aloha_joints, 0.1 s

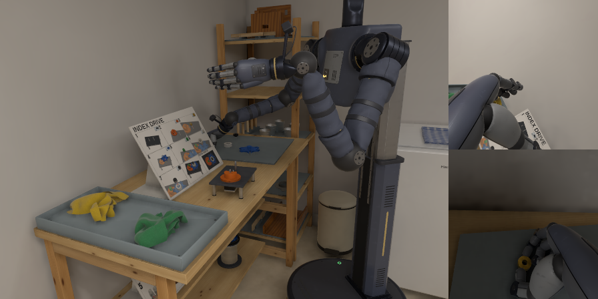R joints 6 48 -19 83 10 -50 99, 543 -493 855, 38 18 -91, 42 -91 0, 10, tips 18 28 106, 18 63 108, 6 44 74, -10 40 66, -21 39 60. L joints 24 13 10 130 43 -73 79, 551 179 1309, 45 -89 -9, -89 -46 5, 96, tips 15 12 123, 21 -106 124, 4 -106 125, -13 -107 122, -28 -104 102. Torso joints 829. Base. Camera 750 1164 1375, -17 -94 -30, -98 19 -5
[0.422, 0.230, 0.173, 2.262, 0.751, -1.272, 1.375, 1.00, 0.015, 0.012, 0.123, 0.021, -0.106, 0.124, 0.004, -0.106, 0.125, -0.013, -0.107, 0.122, -0.028, -0.104, 0.102, 0.107, 0.830, -0.327, 1.453, 0.179, -0.868, 1.724, 0.11, 0.018, 0.028, 0.106, 0.018, 0.063, 0.108, 0.006, 0.044, 0.074, -0.010, 0.040, 0.066, -0.021, 0.039, 0.060, 0.829, 0.000, 0.000, 0.000]

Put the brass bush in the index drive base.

[0.423, 0.230, 0.172, 2.262, 0.750, -1.272, 1.375, 1.00, 0.015, 0.012, 0.123, 0.021, -0.106, 0.124, 0.004, -0.106, 0.125, -0.013, -0.107, 0.122, -0.028, -0.104, 0.102, 0.108, 0.829, -0.327, 1.450, 0.179, -0.867, 1.723, 0.09, 0.017, 0.028, 0.106, 0.018, 0.062, 0.108, 0.006, 0.043, 0.073, -0.010, 0.041, 0.066, -0.021, 0.039, 0.059, 0.829, 0.000, 0.000, 0.000]
